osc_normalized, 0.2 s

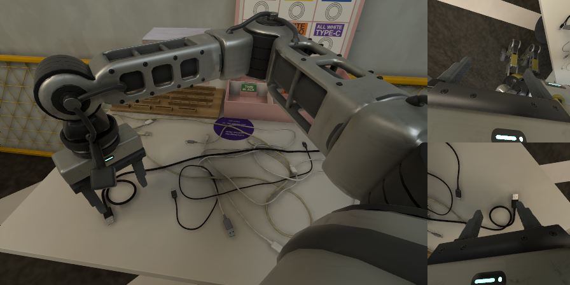R 381 -64 44, 0 1 -100, -7 100 0, 70. L 234 330 412, 0 0 -100, 0 -100 0, 110. Base. Head -40 42. Camera 104 -53 364, 57 -48 -67, -64 -77 0

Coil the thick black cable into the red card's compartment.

[0.019, 0.006, 0.001, -0.004, 0.001, -0.673, -0.27, 0.000, 0.000, 0.000, 0.000, 0.000, 0.000, -1.00, 0.000, 0.000, 0.000, 0.000, 0.000]
